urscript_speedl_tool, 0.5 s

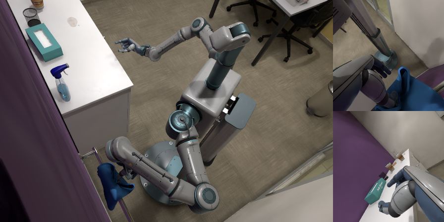R -117 1158 1067, -92 5 -40, -40 -9 91, 23, tips 16 19 122, 15 76 123, 6 36 86, -9 31 79, -18 32 70. L -7 1031 247, -31 87 -39, -78 -47 -42, 47, tips 14 -15 118, 21 -78 123, 4 -77 123, -13 -78 119, -28 -79 107. Camera 2075, 13 87 48, 99 -15 0

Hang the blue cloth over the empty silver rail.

speedl(in_tool([0.000, 0.000, 0.000, 0.00, 0.00, 0.00]), a=5) # right
rq_move(194) # right
set_thumb([0.000, 0.000, 0.000]) # right
set_index([0.000, 0.000, 0.000]) # right
set_middle([0.000, 0.000, 0.000]) # right
set_ring([0.000, 0.000, 0.000]) # right
set_little([0.000, 0.000, 0.000]) # right
speedl(in_tool([0.000, 0.000, 0.000, 0.00, 0.00, 0.00]), a=5) # left
rq_move(101) # left
set_thumb([0.000, 0.000, 0.000]) # left
set_index([0.000, 0.000, 0.000]) # left
set_middle([0.000, 0.000, 0.000]) # left
set_ring([0.000, 0.000, 0.000]) # left
set_little([0.000, 0.000, 0.000]) # left
